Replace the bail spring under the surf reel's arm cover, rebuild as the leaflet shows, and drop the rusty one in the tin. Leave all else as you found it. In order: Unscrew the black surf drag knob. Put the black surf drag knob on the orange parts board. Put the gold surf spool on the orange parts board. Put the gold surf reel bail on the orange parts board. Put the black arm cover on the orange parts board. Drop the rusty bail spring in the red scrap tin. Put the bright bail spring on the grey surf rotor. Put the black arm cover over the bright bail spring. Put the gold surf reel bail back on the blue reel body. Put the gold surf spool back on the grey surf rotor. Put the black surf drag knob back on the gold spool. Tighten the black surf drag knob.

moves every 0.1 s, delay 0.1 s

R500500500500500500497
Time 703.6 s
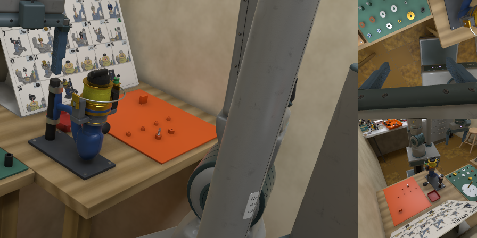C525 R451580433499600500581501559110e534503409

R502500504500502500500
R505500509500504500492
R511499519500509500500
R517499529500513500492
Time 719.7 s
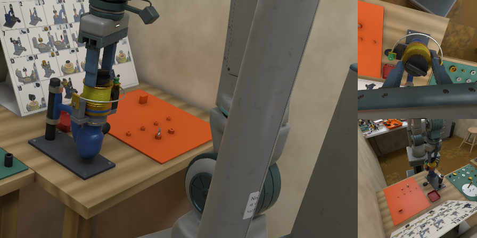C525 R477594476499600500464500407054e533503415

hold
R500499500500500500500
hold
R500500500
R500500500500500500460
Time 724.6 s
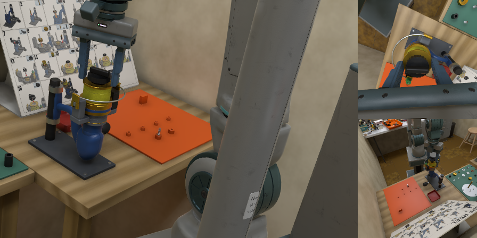C525 R477594476499600500403499525054e533503415

R500500500500557500500
R500500500500557500500
R500500500500556500500
R500500500500556500500
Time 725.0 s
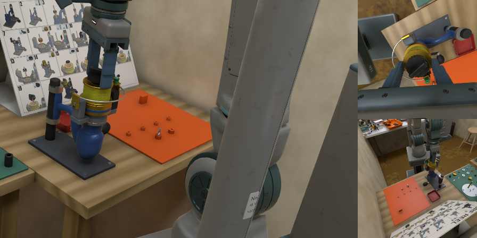C525 R477594476499600500454499589054e533503415

R500500500499556500500
R500500500499556500500
R500500500500556500500
R500500500500556499500
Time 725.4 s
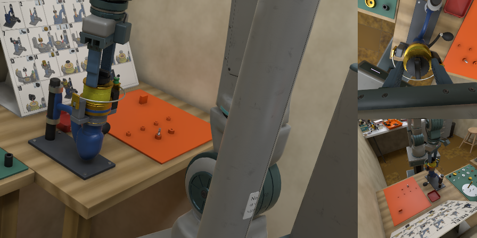C525 R477594476499600500535500594054e533503415

R500500500500556500500
R500500500500556500500
R500500500500556500500
R500500500500556500500
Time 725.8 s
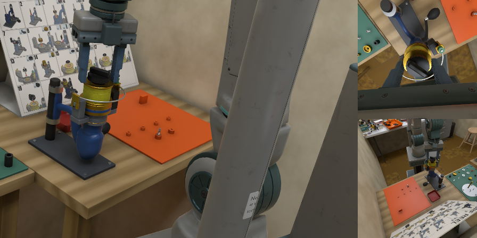C525 R477594475499600500593500537054e533503415

R500500500500556500500
R500500500500556500500
R500500500500556500500
R500500500500555500500
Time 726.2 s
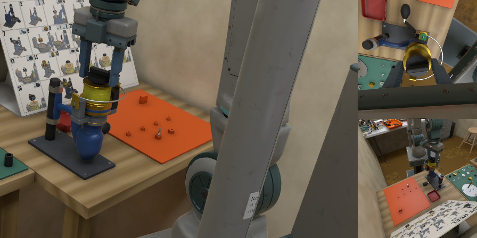C525 R477594476500600500590500456054e533503415

R500500500500548500500
R500500500500537500500
R500500500500521500500
hold
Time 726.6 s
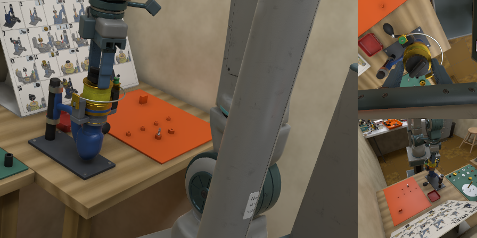C525 R477594476500600500540500409054e533503415

R500500500500501500500
hold
R500500500500500500460
R500500500500500500460
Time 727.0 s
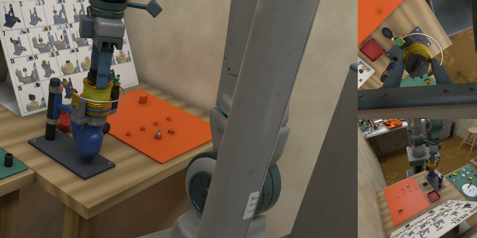C525 R477594476500600500534500406054e533503415

R501500500500500500460
R501500500500500500490
R501500500500497500490
R500500500500485500490
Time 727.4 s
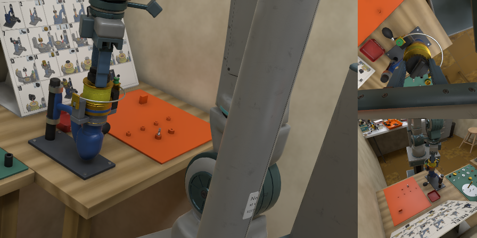C525 R477594476500600500534500406043e533503415

R500500500500471500500
R500500500500458500500
R500500500500449500500
R500500500500444500500
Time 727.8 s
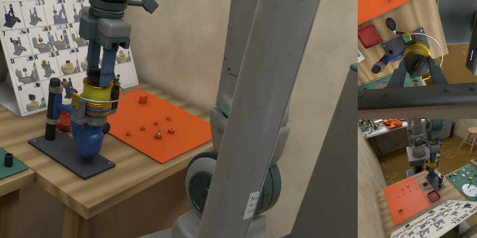C525 R477594476500600500567500426043e533503415

R500500500500443500500
R500500500500444500500
R500500500500444500500
R500500500500444500500
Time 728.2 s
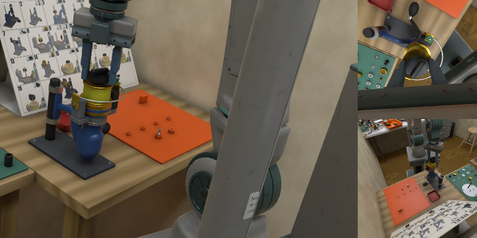C525 R477594475500600500600500500043e533503415

R499500500500444500500
R499500500499444500500
R499500500499444500500
R499500500500444500500
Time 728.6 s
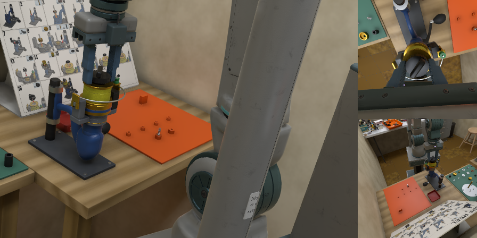C525 R478594476500600500568500574043e533503415

R499500500500443501500
R499500500499443501500
R499500499499444500500
R499500499499444500500
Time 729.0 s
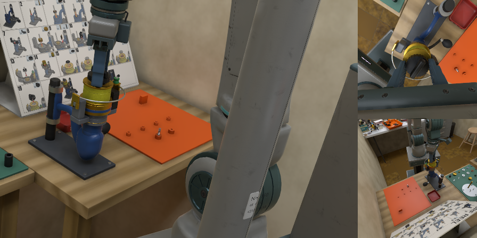C525 R478594476500600500490500600043e533503415

R499500499499444500500
R499500499499444500500
R499500499499444500500
R499500499499444500500
